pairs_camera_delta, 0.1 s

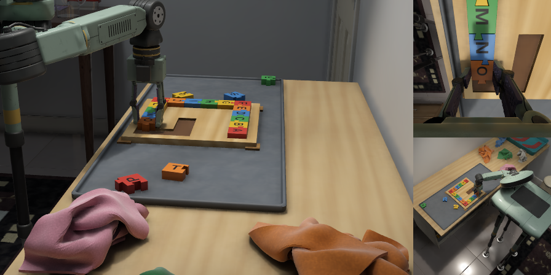R -141 -50 1527, -1 94 34, 99 5 -9, 42. Base. Camera 517, 1 -94 -34

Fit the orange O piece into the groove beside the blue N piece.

position x=+0 y=+0 z=+1 rotation rx=+0.0 ry=+0.0 rz=-0.1 grip=+12 | base forward=+0 left=+0 turn_left=+0.0
